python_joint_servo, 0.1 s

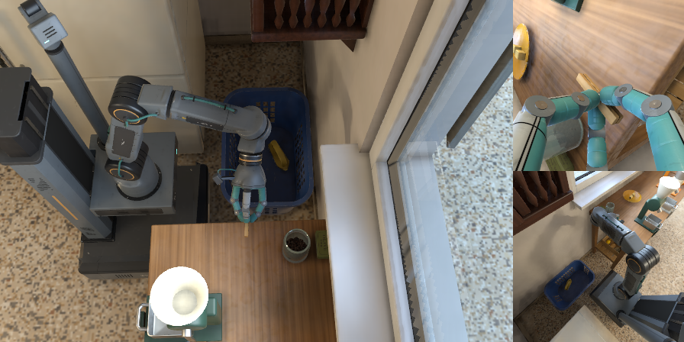R joints 12 11 91 -80 94 -111, 450 -283 931, -9 -77 -63, 10 63 -77, 5, tips 0 -7 144, 10 4 145, -11 4 146. Torso joints 177. Camera 480 -730 2212, 0 41 -91, 100 -3 -1
arm.servo_j([0.217, 0.189, 1.590, -1.393, 1.634, -1.930])
arm.gripper.move(0.005)
arm.move_thumb(0.000, -0.007, 0.144)
arm.move_index(0.010, 0.004, 0.145)
arm.move_middle(-0.011, 0.004, 0.146)
torso.move(0.177)

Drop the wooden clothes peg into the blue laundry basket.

arm.servo_j([0.043, 0.174, 1.682, -1.407, 1.663, -1.832])
arm.gripper.move(0.000)
arm.move_thumb(0.000, -0.008, 0.144)
arm.move_index(0.003, 0.002, 0.143)
arm.move_middle(-0.003, 0.003, 0.142)
